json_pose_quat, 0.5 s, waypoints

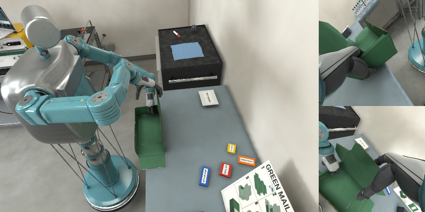R 443 1 286, -7 -1 -100, 98 21 -7, 96, tips 15 -12 123, 21 106 124, 4 106 125. L 424 141 22, 0 0 -100, -5 100 0, 3, tips 16 -46 121, 21 -64 124, 4 -64 124. Base. Camera 542 -791 988, -5 71 -70, 100 -3 -9
{"right": {"position": [0.443, 0.001, 0.286], "rotation": [0.024, -0.629, -0.777, 0.026], "gripper": 0.096, "thumb": [0.015, -0.012, 0.123], "index": [0.021, 0.106, 0.124], "middle": [0.004, 0.106, 0.125]}, "left": {"position": [0.424, 0.141, 0.022], "rotation": [0.001, 0.024, -1.000, -0.002], "gripper": 0.003, "thumb": [0.016, -0.046, 0.121], "index": [0.021, -0.064, 0.124], "middle": [0.004, -0.064, 0.124]}, "base": [0.000, 0.000, 0.000]}

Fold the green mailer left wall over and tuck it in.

{"right": {"position": [0.442, 0.001, 0.286], "thumb": [0.015, -0.013, 0.123]}, "left": {"position": [0.424, 0.141, 0.021], "rotation": [0.001, 0.024, -1.000, -0.003], "gripper": 0.000, "thumb": [0.018, -0.069, 0.110], "index": [0.020, -0.044, 0.117], "middle": [0.005, -0.052, 0.120]}}
